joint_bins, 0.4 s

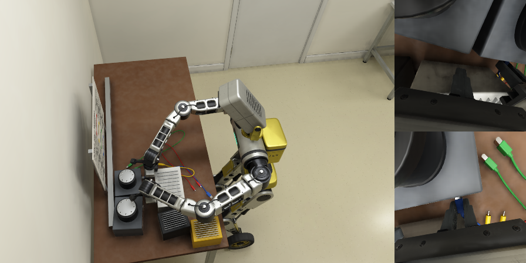R joints 90 2 -109 57 -87 69 -125, 565 -2 58, 17 0 -99, 1 -100 0, 14. L joints 85 27 -92 64 -78 79 -143, 546 124 86, -8 -26 -96, 4 -97 26, 0. Torso joints 409. Base. Camera 508 894 1704, -13 -57 -81, -99 16 5

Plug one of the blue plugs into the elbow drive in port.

128 128 128 128 128 128 128 0 124 126 127 126 126 124 127 0 128 128 128 128
